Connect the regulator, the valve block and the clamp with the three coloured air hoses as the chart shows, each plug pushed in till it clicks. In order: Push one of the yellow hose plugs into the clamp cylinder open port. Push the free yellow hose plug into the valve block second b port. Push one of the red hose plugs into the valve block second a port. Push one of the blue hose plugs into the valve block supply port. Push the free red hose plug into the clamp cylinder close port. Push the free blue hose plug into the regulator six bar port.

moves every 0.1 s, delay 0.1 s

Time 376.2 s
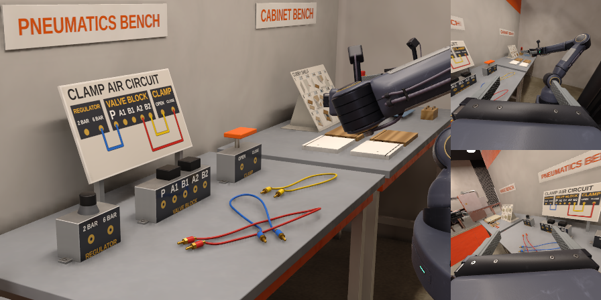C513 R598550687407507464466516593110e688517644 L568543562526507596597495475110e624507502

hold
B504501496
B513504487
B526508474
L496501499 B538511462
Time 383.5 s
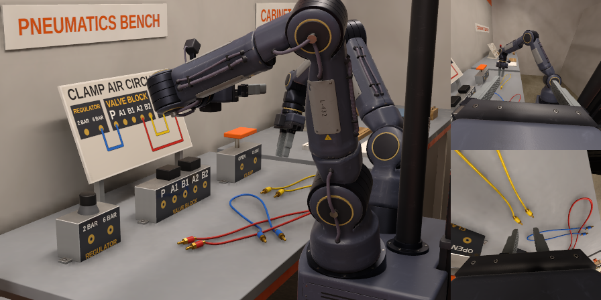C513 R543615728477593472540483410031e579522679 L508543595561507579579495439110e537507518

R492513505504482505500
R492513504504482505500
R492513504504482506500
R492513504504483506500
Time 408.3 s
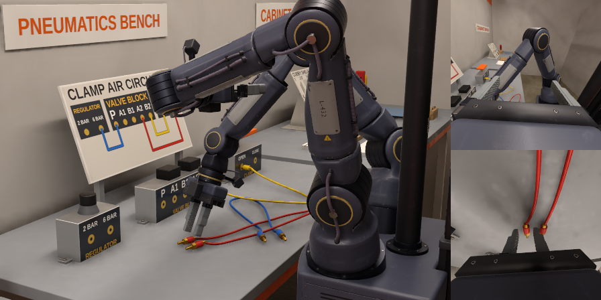C513 R479638622469592475563500422030e547523633 L508544595561507579579495439110e537507518

R499506498
R499505499
R499504499
R500503499
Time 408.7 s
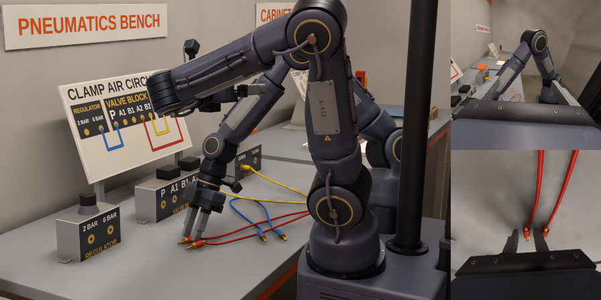C513 R478641621469592475563500422030e545525634 L508544595561507579579495439110e537507518

R500503499
hold
hold
R501499501499500500469
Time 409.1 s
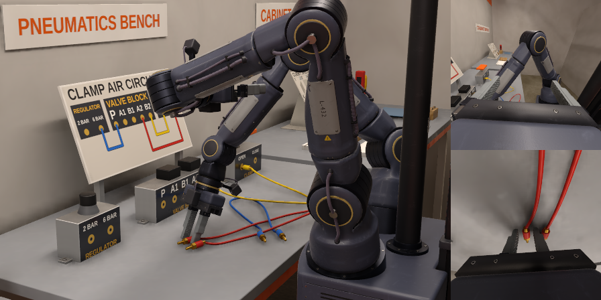C513 R477642621469592475563500422031e544526633 L508544595561507579579495439110e537507518

hold
hold
hold
hold
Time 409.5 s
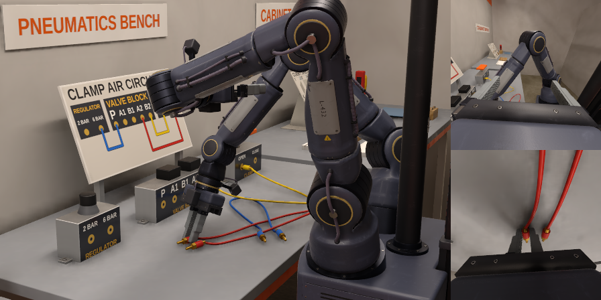C513 R477642621469592474563499422015e544527634 L508544595561507579579495439110e537507518

hold
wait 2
R503486506500502500500
R505473512500506500500e517483492
R508468519500511500500
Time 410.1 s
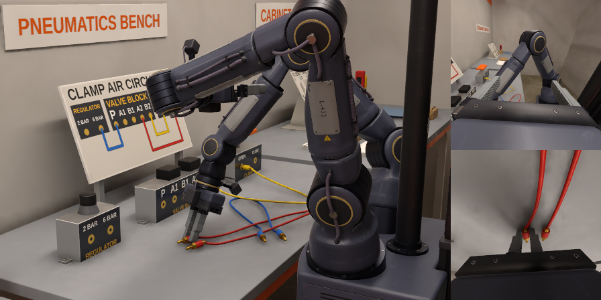C513 R478640622469592475562499421014e545525634 L508544595561507579579495439110e537507518

R509470524501515500500
R511476531501517500500
R513482535500518500500
R514489539500518500500
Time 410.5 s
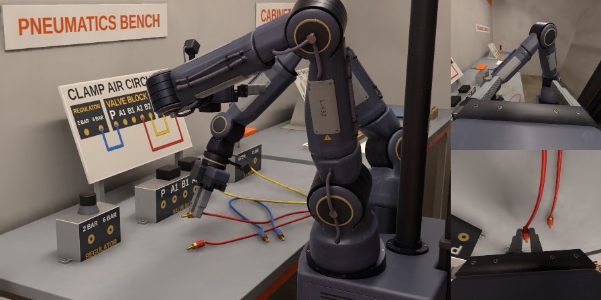C513 R481628632464592482545500410014e555517631 L508544595561507579579495439110e537507519

R515495540500518500500
R515500540500518500500
R515501539500518499500e503499502
R515501540501518499500e501500500
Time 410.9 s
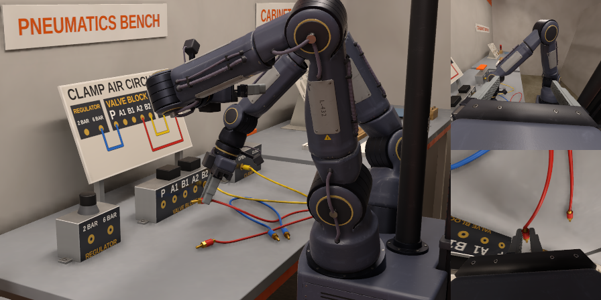C513 R487625649460591492519499402014e560514634 L508544595561507579579495439110e537507519

R515501539501518500500e500500503
R516502540500518500500e499501505
R515502540500517500500
R514503541500518500500
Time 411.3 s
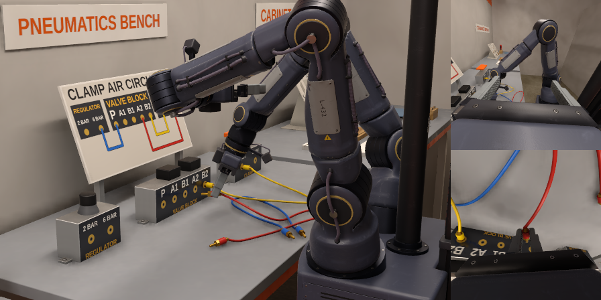C513 R493626666460592503491500400014e560514636 L508543595561507579579495439110e537507519

R510504541501518500500
R504508538501517499500
R497510534500516500500
R490512526500513500500
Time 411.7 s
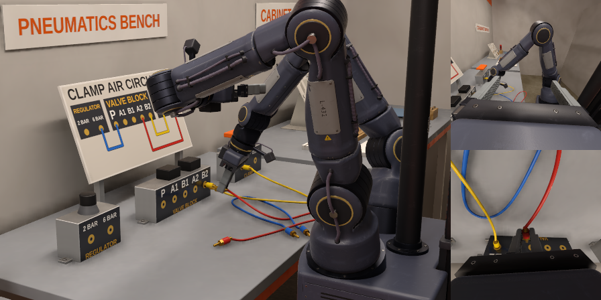C513 R497628683463592514466500406014e556517638 L508543595561507579579495439110e537507519

R487511516500508500500
R491506507500504500500
R497501502
hold
